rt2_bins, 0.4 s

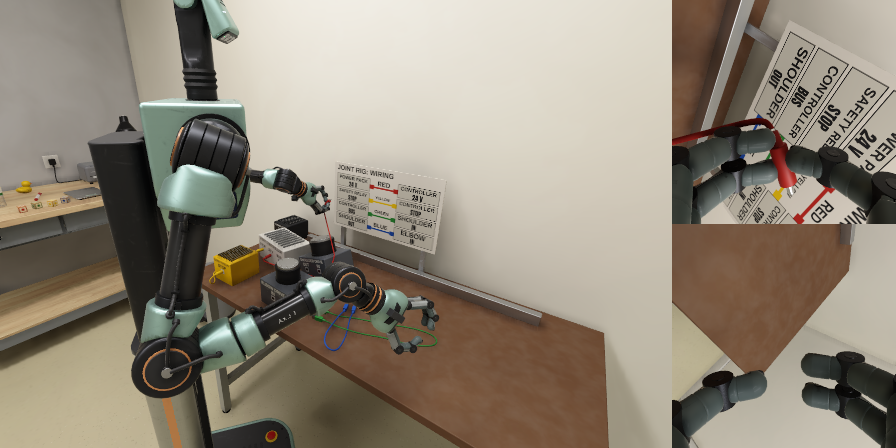R 470 -312 235, 78 -14 -61, 62 24 75, 23, tips 0 -20 129, 12 19 131, -12 20 131. L 447 416 298, 77 36 -53, 20 64 74, 5, tips 0 10 130, 12 -14 133, -12 -11 131. Base. Camera 110 -788 717, 28 88 -38, 96 -29 2

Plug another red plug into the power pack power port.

0 128 129 129 128 128 128 209 128 128 128 128 128 128 128 128 128 128 130 128 127 128 128 255 128 128 128 128 128 128 128 128 128 74 195 141
